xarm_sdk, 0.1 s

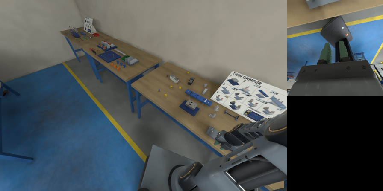R 320 -186 124, 0 0 -100, -43 -90 0, 24. Base. Head 21 49. Camera 9 194 759, 62 23 -75, 35 -94 0
arm.set_servo_cartesian([319.6, -186.1, 123.8, -179.9, -0.2, -25.5])
arm.set_gripper_position(217)
base.move(0.0, 0.0, 0.0)
head.move(20.5, 49.1)

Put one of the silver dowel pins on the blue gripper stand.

arm.set_servo_cartesian([322.3, -186.1, 122.8, -180.0, -0.1, -25.5])
base.move(35.8, -0.1, -0.1)
